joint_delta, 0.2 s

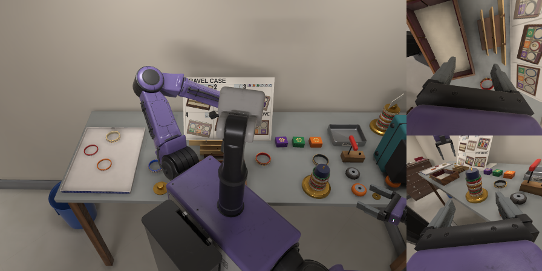R joints 82 45 73 59 152 92 -138, 583 -179 877, -8 98 -21, 100 8 0, 94. L joints 169 56 8 130 -44 -87 2, 370 331 911, -6 14 -99, 91 42 0, 81. Torso joints 671. Base. Camera -271 -296 1858, 44 55 -71, 76 -65 -2

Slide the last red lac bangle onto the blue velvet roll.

R499500500499500503498500 L511637522509469355598500 B500500500
